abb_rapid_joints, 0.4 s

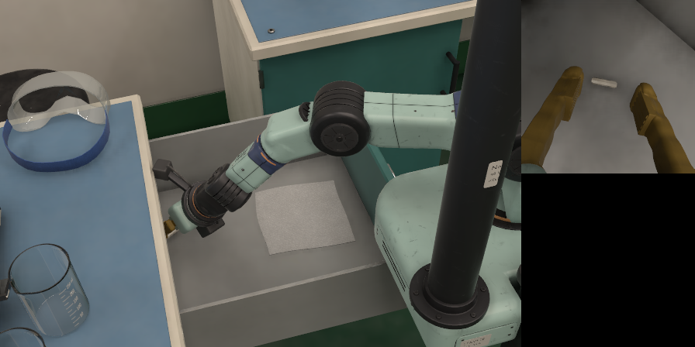R joints -69 78 62 103 -20 -71, 312 435 49, 52 39 -76, 51 -86 -9, 46. Torso joints 580. Camera -449 408 889, 70 -11 -71, -23 -97 -7
MoveAbsJ [-68.5,77.7,61.8,103.2,-20.4,-70.7], vmax, fine, tool0;
g_MoveTo 46.0;
Set_torso [579.5];

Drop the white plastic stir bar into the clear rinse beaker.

MoveAbsJ [-70.5,81.0,58.3,96.5,-25.0,-68.5], vmax, fine, tool0;
